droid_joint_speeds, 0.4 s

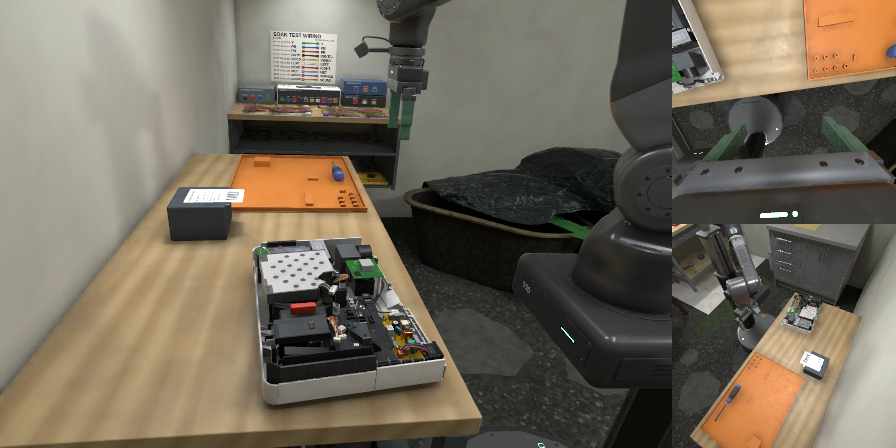R joints 35 24 89 0 67 -35, 383 -311 224, 0 0 -100, 0 -100 0, 110. Torso joints 490. Camera 566 523 379, -7 -91 -41, -100 6 5

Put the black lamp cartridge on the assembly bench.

[-0.41, 0.05, 0.05, 0.00, -0.09, 0.41, 0.00, 0.000]
